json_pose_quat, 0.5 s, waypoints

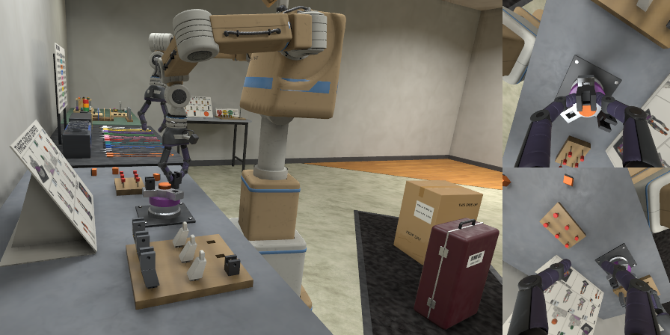R 428 -123 243, 10 20 -97, -88 48 1, 47, tips 0 -32 146, 0 32 147. L 346 155 140, 0 0 -100, 75 66 0, 21, tips 0 19 145, 0 -19 145. Base. Camera 354 1137 422, -23 -94 -24, -97 22 8
{"right": {"position": [0.428, -0.123, 0.243], "rotation": [0.097, -0.508, 0.854, 0.062], "gripper": 0.047, "thumb": [0.000, -0.032, 0.146], "index": [0.000, 0.032, 0.147]}, "left": {"position": [0.346, 0.155, 0.140], "rotation": [0.000, 0.412, 0.911, -0.001], "gripper": 0.021, "thumb": [0.000, 0.019, 0.145], "index": [0.000, -0.019, 0.145]}, "base": [0.000, 0.000, 0.000]}

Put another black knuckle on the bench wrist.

{"left": {"position": [0.345, 0.155, 0.126], "rotation": [0.000, 0.406, 0.914, 0.003], "gripper": 0.006, "thumb": [0.000, -0.008, 0.132], "index": [0.000, 0.020, 0.123]}}
